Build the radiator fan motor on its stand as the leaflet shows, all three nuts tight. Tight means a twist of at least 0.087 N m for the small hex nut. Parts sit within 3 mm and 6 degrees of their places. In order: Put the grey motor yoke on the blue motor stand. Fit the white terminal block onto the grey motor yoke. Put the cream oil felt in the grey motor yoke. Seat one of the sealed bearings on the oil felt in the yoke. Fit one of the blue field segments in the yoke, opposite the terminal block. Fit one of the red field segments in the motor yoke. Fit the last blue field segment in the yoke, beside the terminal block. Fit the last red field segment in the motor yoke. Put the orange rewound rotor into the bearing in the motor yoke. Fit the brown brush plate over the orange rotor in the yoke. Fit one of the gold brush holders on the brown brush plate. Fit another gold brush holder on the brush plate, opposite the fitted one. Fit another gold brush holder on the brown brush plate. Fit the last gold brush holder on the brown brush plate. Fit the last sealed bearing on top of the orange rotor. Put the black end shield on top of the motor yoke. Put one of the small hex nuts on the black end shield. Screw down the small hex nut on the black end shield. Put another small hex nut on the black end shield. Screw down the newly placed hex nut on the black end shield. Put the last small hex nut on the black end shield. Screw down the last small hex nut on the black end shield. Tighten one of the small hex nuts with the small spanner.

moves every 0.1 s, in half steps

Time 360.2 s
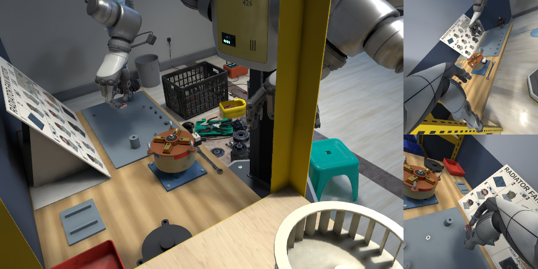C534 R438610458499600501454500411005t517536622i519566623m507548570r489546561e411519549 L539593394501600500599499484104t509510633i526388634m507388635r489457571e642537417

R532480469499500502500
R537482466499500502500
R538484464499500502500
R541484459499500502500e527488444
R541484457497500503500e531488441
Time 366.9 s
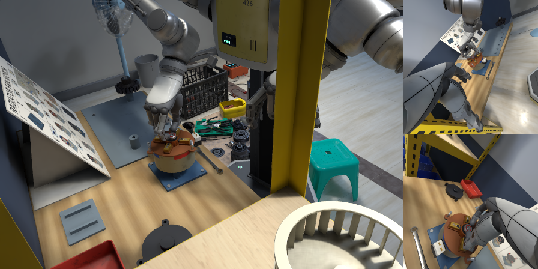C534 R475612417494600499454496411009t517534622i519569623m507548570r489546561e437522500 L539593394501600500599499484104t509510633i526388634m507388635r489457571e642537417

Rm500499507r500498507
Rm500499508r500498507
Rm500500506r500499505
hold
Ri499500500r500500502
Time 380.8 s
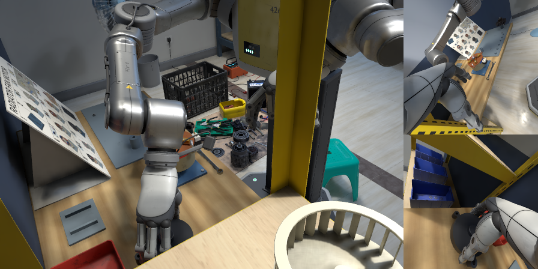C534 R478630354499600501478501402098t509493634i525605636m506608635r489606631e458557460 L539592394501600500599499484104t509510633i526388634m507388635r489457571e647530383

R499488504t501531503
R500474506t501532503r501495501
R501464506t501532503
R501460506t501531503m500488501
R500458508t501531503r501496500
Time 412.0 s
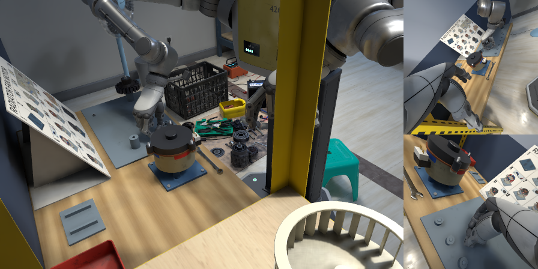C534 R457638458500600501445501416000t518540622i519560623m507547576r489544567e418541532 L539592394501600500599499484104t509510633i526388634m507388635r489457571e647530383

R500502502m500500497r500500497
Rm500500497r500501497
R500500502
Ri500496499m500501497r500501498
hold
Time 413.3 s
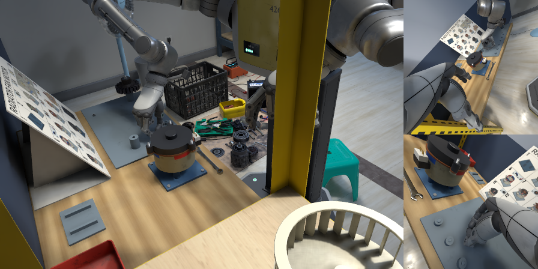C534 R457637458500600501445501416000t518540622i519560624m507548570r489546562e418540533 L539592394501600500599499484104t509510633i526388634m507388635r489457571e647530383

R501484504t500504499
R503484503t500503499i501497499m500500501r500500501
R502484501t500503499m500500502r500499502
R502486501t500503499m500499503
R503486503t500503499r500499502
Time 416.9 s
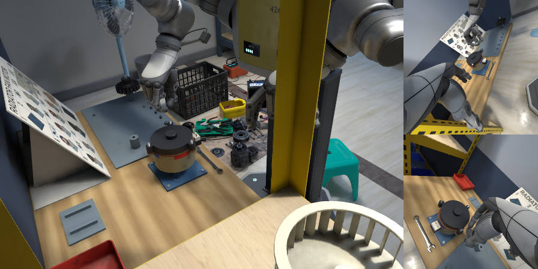C534 R474603433500600501445501417000t518540622i520560624m507547573r489545565e430517511 L539592394501600500599499484104t509510633i526388634m507388635r489457571e647530383

R524496465
R526496465
R524498465
R520498466498502500500
R519498468
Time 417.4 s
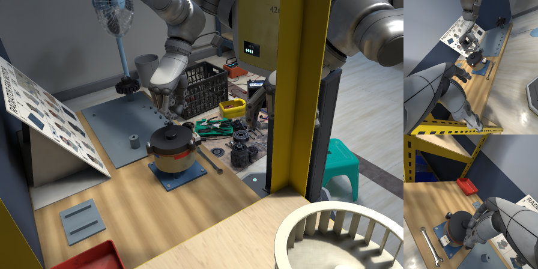C534 R480603423500600501444501417000t518540622i520560624m507547573r489545565e435518499 L539592394501600500599499484104t509510633i526388634m507388635r489457571e647530383

R519498470
R519500470
R519500468e520502466
R517502471
R516502473
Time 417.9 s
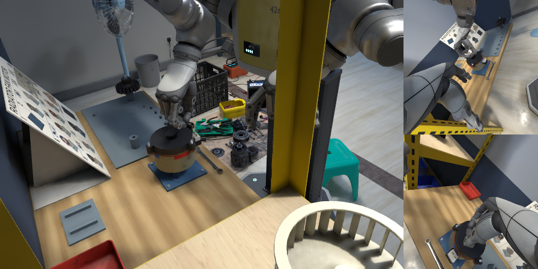C534 R485603413500600501444501417000t518540622i520560624m507547573r489545565e441518490 L539592394501600500599499484104t509510633i526388634m507388635r489457571e647530383

R513504478
R511508485
R508514492
R507518496
R504510499
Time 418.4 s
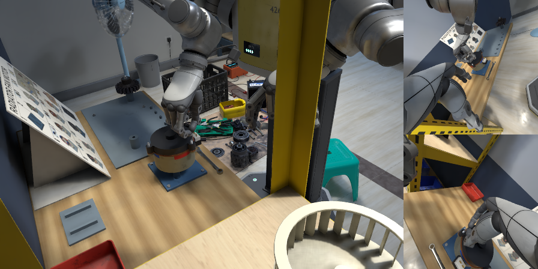C534 R488607409500600501444501417000t518540622i520560624m507547573r489545565e443521485 L539592394501600500599499484104t509510633i526388634m507388635r489457571e647530383

hold
R500498502
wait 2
R501500504
R501502504
R499504504
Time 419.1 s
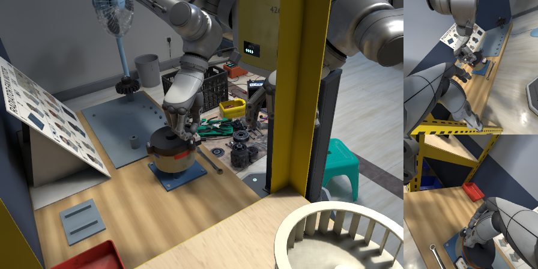C534 R488608408500600501444500417000t518540622i520560624m507547573r489545565e443521484 L539592394501600500599499484104t509510633i526388634m507388635r489457571e647530383

R499504504
R499504502
R500504502
hold
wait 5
R500500502
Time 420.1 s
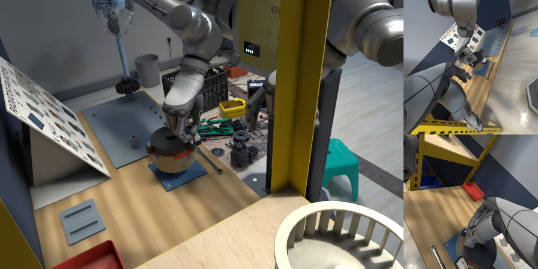C534 R488609409500600501444500417000t518540622i520560624m507547573r489545565e443522484 L539592394501600500599499484104t509510633i526388634m507388635r489457571e647530383

hold
R500502502
hold
hold
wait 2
R501500504
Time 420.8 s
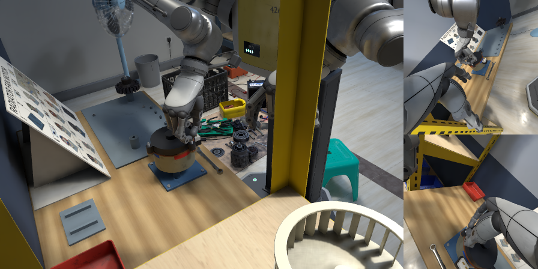C534 R488609408500600501444500417000t518540622i520560624m507547573r489545565e443523484 L539592394501600500599499484104t509510633i526388634m507388635r489457571e647530383

hold
hold
R500502502
hold
hold
R499500504
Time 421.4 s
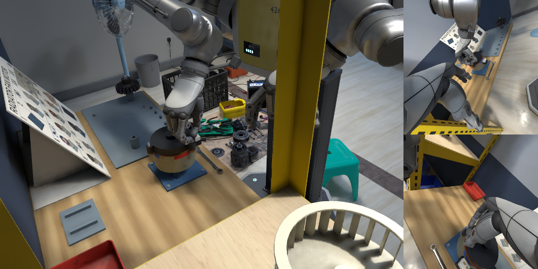C534 R488610408500600501444500417000t518540622i520560624m507547573r489545565e443523483 L539592394501600500599499484104t509510633i526388634m507388635r489457571e647530383

R499502504
hold
R500500502
R501502504i500497499m500500501
R501498504t500501500
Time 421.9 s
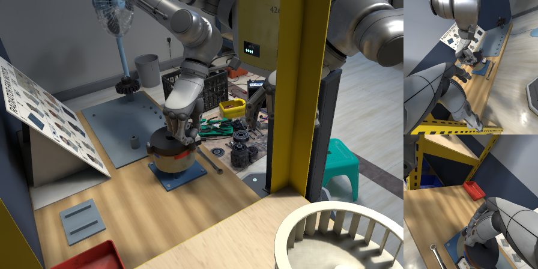C534 R488611408500600501444500417000t518543621i520558624m507547573r489545565e443523483 L539592394501600500599499484104t509510633i526388634m507388635r489457571e647530383

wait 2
Rt500501500
hold
Ri501497499
Rt499499500i500498499r500500501
Rt499495500i499503499m500500502r500499503
Rt498491501i498509500m500500506r500499505
Rt499490501i499510500r500499505
Rm499500505
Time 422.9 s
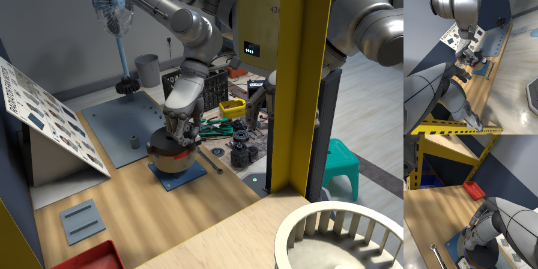C534 R488611408500600501444500417007t517534622i518567624m507547579r489543570e443523483 L539592394501600500599499484104t509510633i526388634m507388635r489457571e647530383

Rr500500502
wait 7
Rt501502500i500498500
R500500502t500503499i500498499m500500499r500500499
Rt500505498i500495498m500500497r500500497
R500502502t500501500i499500500m500501500r500499500
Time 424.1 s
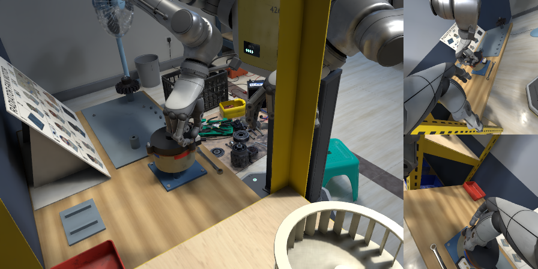C534 R488611408500600501444500417004t517536621i519566622m506547578r489544570e443524483 L539592394501600500599499484104t509510633i526388634m507388635r489457571e647530383

Rt500502500i500498500m500501500r500500499
Rt500499501i500501501m500500502r500500502
R499498504
Rm500500501
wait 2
Rt500503500i500497500
Rt501504500i500495500
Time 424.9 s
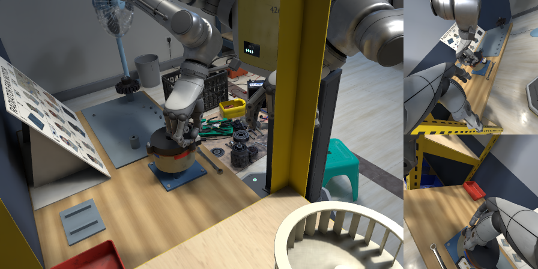C534 R488611408500600501444500417005t517536622i519566624m507547580r489543572e443524483 L539592394501600500599499484104t509510633i526388634m507388635r489457571e647530383

Rt501505500
Rt501505500i501495500
Rt500499500i501495500
R500498502t500499500i501495500
Rt500501500i500499500
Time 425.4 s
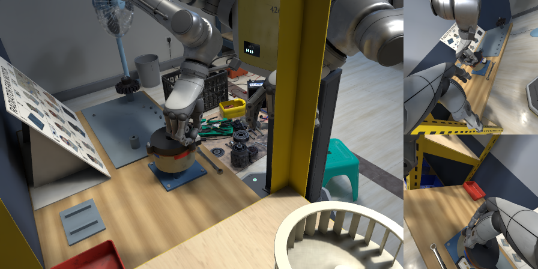C534 R488611408500600501444500417000t518539622i520560624m507547580r489543572e443524483 L539592394501600500599499484104t509510633i526388634m507388635r489457571e647530383

Rt501505499i500497498m500500499r500500499
Rt501507498i500496497m500500497r500500497
Rm500500496
Rr500500497
Rt501507498i501496498m500500497r500500497
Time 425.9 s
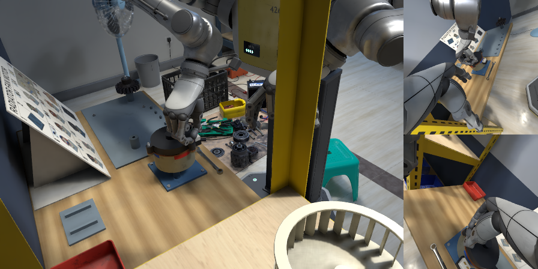C534 R488611408500600501444500417000t518539623i519559623m507547576r489543568e443524483 L539592394501600500599499484104t509510633i526388634m507388635r489457571e647530383

Ri501495498m500500497r500500497
hold
Rt501507497m500500497r500501497
hold
Rt501507497m500500497r500501497
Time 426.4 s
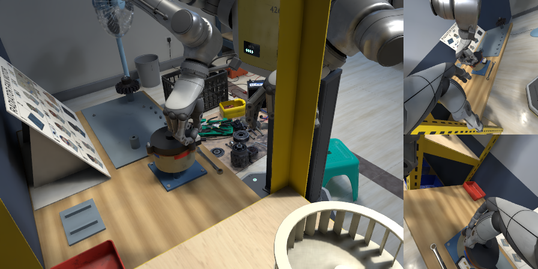C534 R488611408500600501444500417000t518539623i519559623m507547572r489544563e443524483 L539592394501600500599499484104t509510633i526388634m507388635r489457571e647530383

R501498504
Rm500500497r500501498
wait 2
Rt500505498i500497498m500501499r500501499
Rt500504499i500498499m500501501r500500501
Rm500500503r500500502
Rm500500504r500499503
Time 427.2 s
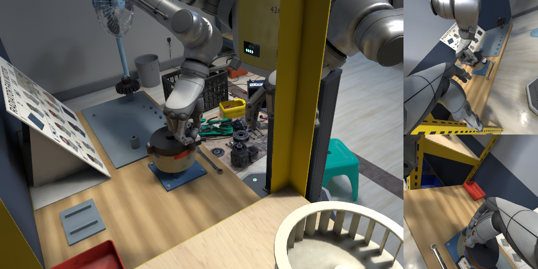C534 R488611408500600501444500417000t518540623i519560623m507548570r489546563e443523483 L539592394501600500599499484104t509510633i526388634m507388635r489457571e647530383

hold
hold
hold
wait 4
R499500502500508500500
R499500502500520500500
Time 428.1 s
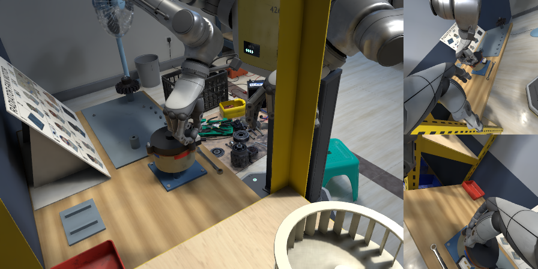C534 R488611409500600501440501420000t518540623i519560623m507548572r489545564e443523483 L539592394501600500599499484104t509510633i526388634m507388635r489457571e647530383

R500498502500528500500
R500498502500530500500
R500498502500530500500t501505498i501497499
R500498502500530500500i501496498m500500499
R500498502500530500500t501506498i501495498m500500498r500501499
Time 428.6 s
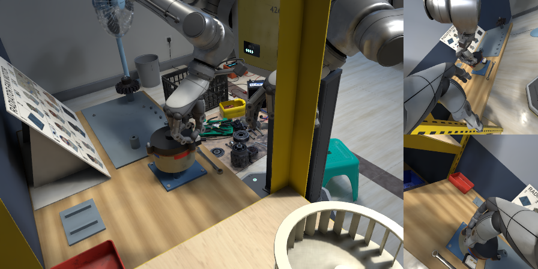C534 R488611409501600501420501440000t518540623i520560624m507548572r489545564e448523477 L539592394501600500599499484104t509510633i526388634m507388635r489457571e647530383

R500500502500530502500t501507497m500500497r500501498
R500500502499530502500t501506497r500501497
R501498504500530500500t501507497m500501498
R501498504500530500500
R501498504500530500500
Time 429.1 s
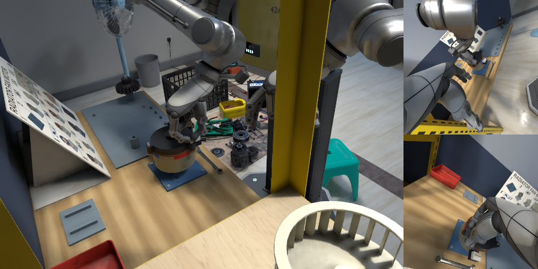C534 R488611409500600500406500465000t518540623i519560624m507549568r489546561e454524472 L539592394501600500599499484104t509510633i526388634m507388635r489457571e647530383

R500498502500530500500t501506498
R500500502500530500500t500504498i500497498m500499501r500500501
R500498502500530500500t500503499m500499503r500499502
R501498504500530500500r500499503
R501500504500530500500m500500503
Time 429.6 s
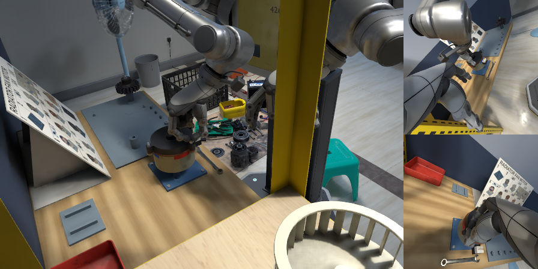C534 R488611409501600500400501494000t518540623i519560623m507548571r489545563e458526467 L539592394501600500599499484104t509510633i526388634m507388635r489457571e647530383

R500500502500530500500r500500502
R500498502500522500500m500500502
R499498502500510500500
hold
hold
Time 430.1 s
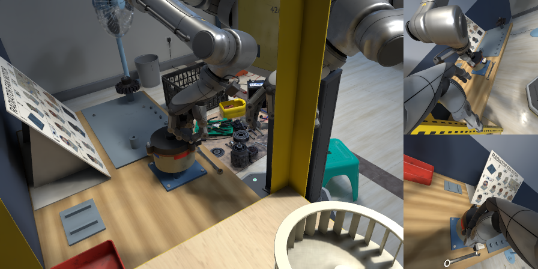C534 R488611409501600501400501507000t518540623i519560623m507547573r489545565e460528465 L539592394501600500599499484104t509510633i526388634m507388635r489457571e647530383

R500500502498518500500i500498499
R501500504498548500500
R501500504500568500500
R500500502502576500500t501504498i501497499
R499500502500576500500t501505498m500500499
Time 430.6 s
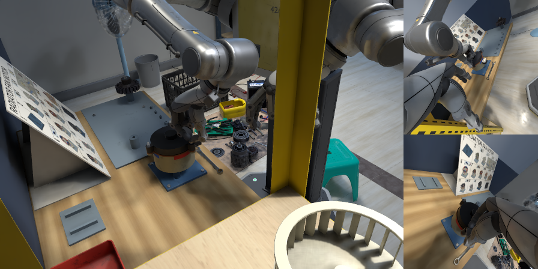C534 R488611410501600500418501557000t518540623i519560623m507548573r489545565e463533461 L539592394501600500599499484104t509510633i526388634m507388635r489457571e647530383

R499498504500576500500t501506498i501496499r500500499
R499498504500576500500i500496498m500500498r500500498
R501500504500576500500t501508497i500496498m500501497r500501497
R499500504500576500500
R499500504500576498500m500501497r500501498
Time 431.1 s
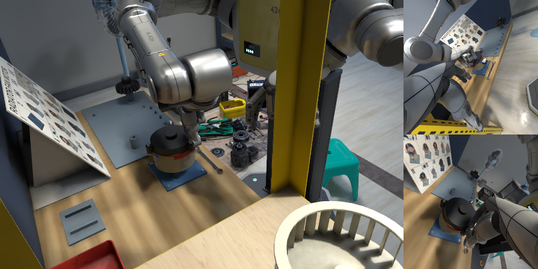C534 R489611410500600499476501597000t518539623i519558623m507548569r489546562e463543458 L539592394501600500599499484104t509510633i526388634m507388635r489457571e647530383

R500500502500578498500
R500500502500578500500r500500499
R499498502500576500500
R499498504498576499500
R499498504498576499500
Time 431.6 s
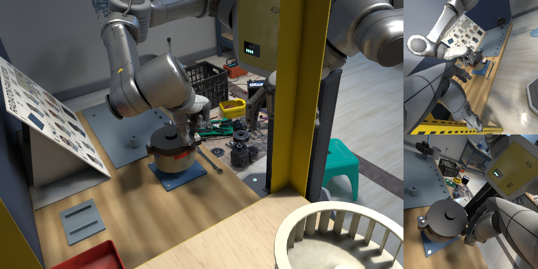C534 R489611410499600499547501588000t519544621i520557622m507549568r489546561e455551462 L539592394501600500599499484104t509510633i526388634m507388635r489457571e647530383

R501500504500576498500t500504499i500497499
R501498504500500500500t500504499
Rt500504499
Ri501496499
hold
